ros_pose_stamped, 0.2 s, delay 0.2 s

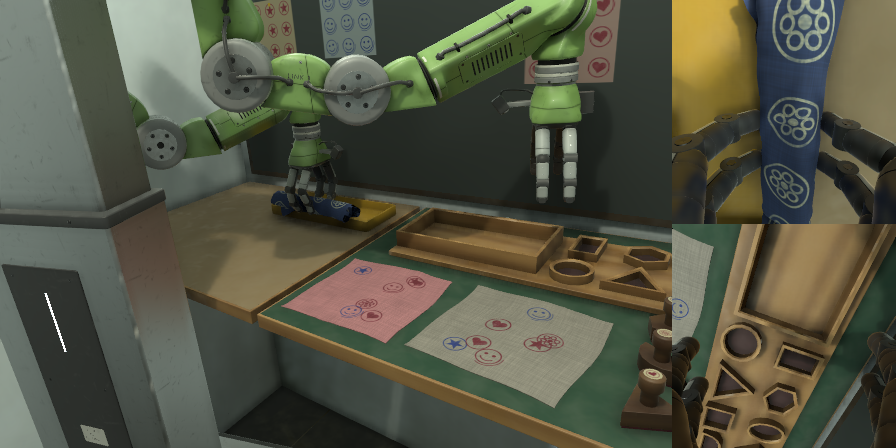R 240 -639 147, 0 0 -100, 100 6 0, 126, tips 18 -74 147, 18 74 147, -18 74 147, -18 -74 147. L 391 -157 45, -1 1 -100, -94 33 1, 40, tips 19 33 147, 18 -23 147, -18 -24 147, -18 33 146. Base. Camera -592 -600 398, 87 35 -35, 34 -94 -10
right_pose: {position: {x: 0.2398, y: -0.6392, z: 0.1472}, orientation: {x: -0.686, y: -0.727, z: 0.002, w: 0.000}}
right_gripper: {position: 0.1261}
right_thumb: {thumb_x: 0.0184, thumb_y: -0.0738, thumb_z: 0.1467}
right_index: {index_x: 0.0184, index_y: 0.0737, index_z: 0.1467}
right_middle: {middle_x: -0.0184, middle_y: 0.0737, middle_z: 0.1467}
right_ring: {ring_x: -0.0184, ring_y: -0.0737, ring_z: 0.1467}
left_pose: {position: {x: 0.3907, y: -0.1567, z: 0.0454}, orientation: {x: 0.579, y: -0.815, z: -0.004, w: 0.001}}
left_gripper: {position: 0.0403}
left_thumb: {thumb_x: 0.0186, thumb_y: 0.0332, thumb_z: 0.1466}
left_index: {index_x: 0.0184, index_y: -0.0231, index_z: 0.1466}
left_middle: {middle_x: -0.0184, middle_y: -0.0240, middle_z: 0.1469}
left_ring: {ring_x: -0.0184, ring_y: 0.0335, ring_z: 0.1464}
base: {forward: 0.0000, left: 0.0000, turn_left: 0.000}

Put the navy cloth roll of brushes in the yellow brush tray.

right_pose: {position: {x: 0.2399, y: -0.6393, z: 0.1470}, orientation: {x: -0.686, y: -0.727, z: 0.002, w: 0.001}}
right_middle: {middle_x: -0.0184, middle_y: 0.0736, middle_z: 0.1467}
right_ring: {ring_x: -0.0184, ring_y: -0.0736, ring_z: 0.1467}
left_pose: {position: {x: 0.4268, y: -0.1698, z: 0.0408}, orientation: {x: 0.579, y: -0.815, z: -0.001, w: 0.000}}
left_gripper: {position: 0.0256}
left_thumb: {thumb_x: 0.0186, thumb_y: 0.0195, thumb_z: 0.1437}
left_index: {index_x: 0.0184, index_y: -0.0034, index_z: 0.1403}
left_middle: {middle_x: -0.0184, middle_y: -0.0039, middle_z: 0.1400}
left_ring: {ring_x: -0.0184, ring_y: 0.0141, ring_z: 0.1423}
base: {forward: 0.0001, left: 0.0000, turn_left: 0.000}
